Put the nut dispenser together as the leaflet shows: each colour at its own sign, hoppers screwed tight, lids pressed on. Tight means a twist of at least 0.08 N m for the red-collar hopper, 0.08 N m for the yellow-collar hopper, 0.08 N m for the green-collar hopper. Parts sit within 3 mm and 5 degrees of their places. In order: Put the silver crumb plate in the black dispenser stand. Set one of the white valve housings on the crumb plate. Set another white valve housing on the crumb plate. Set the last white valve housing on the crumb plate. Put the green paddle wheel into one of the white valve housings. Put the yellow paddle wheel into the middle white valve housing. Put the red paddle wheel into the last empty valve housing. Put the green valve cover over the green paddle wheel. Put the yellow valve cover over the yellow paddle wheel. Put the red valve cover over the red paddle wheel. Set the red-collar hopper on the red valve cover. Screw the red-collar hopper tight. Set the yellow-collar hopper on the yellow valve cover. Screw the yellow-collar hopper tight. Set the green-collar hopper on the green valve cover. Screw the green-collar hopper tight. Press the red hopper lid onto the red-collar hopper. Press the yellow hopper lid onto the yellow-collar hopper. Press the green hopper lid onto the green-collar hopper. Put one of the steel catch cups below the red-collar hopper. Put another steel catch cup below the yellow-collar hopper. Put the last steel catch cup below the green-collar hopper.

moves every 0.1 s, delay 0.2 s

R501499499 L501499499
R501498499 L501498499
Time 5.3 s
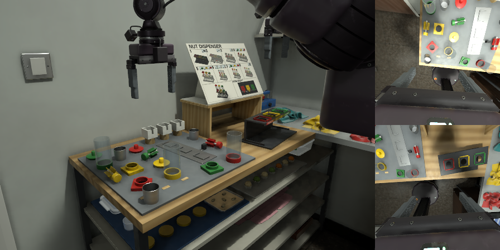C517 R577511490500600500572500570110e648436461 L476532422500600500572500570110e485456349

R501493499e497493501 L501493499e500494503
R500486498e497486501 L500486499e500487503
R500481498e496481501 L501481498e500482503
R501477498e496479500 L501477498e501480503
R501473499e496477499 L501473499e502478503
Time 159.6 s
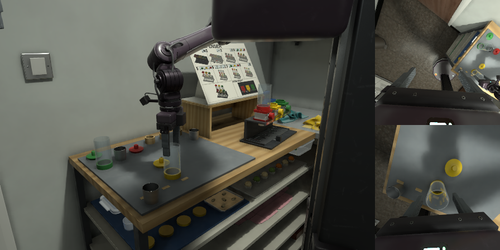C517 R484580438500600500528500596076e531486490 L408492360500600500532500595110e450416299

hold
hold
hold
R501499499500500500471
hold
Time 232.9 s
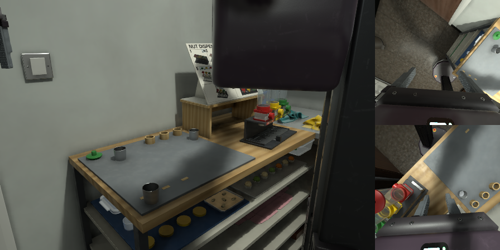C517 R535544515500597475400500497040e584443485 L408509360500600500533500595110e450434299

R444518482500525500500
R443518481501525501500
R442517480501524501500
R443517481500524500500
R444518482500525500500
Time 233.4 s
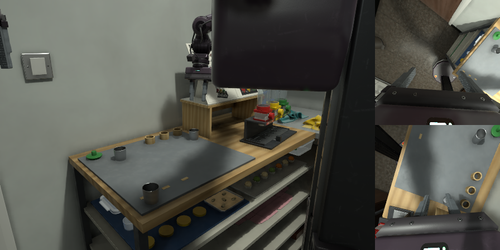C517 R503554505490597478410500543040e576461494 L408509360500600500532500595110e450434299

R444518481500525500500
R443517481500525501500e458541502
R443517481501524501500e454537498
R443516481501524500500e451536493
R443517480500524500500e448533488
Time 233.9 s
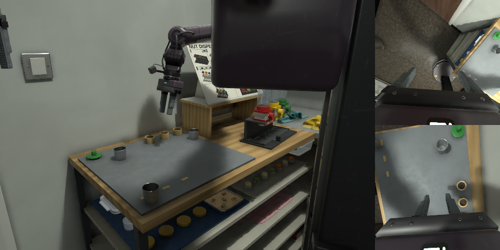C517 R471565494481597484439501579040e557485498 L408509360500600500532500595110e450434299

R443518481500525500500e446528484
R443518482501525500500
R444518482501524500500
R444517482501524501500
R445517482501524501500
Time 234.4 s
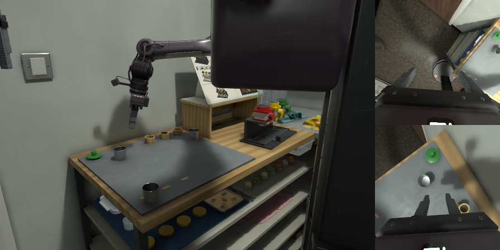C517 R439575484476597495481501598040e529501491 L408509360500600500532500595110e450434299

R452516485500521501500
R463515488500517500500
R476513492501512500500
R486509496501507501500
R496505500
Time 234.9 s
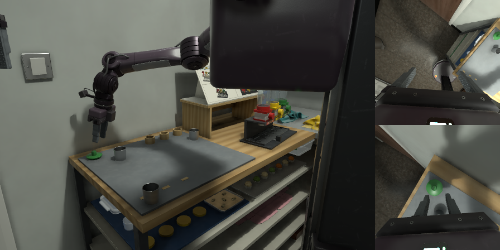C517 R411584475476597505521501598040e502505473 L408509360500600500532500595110e450434299

hold
hold
hold
hold
hold
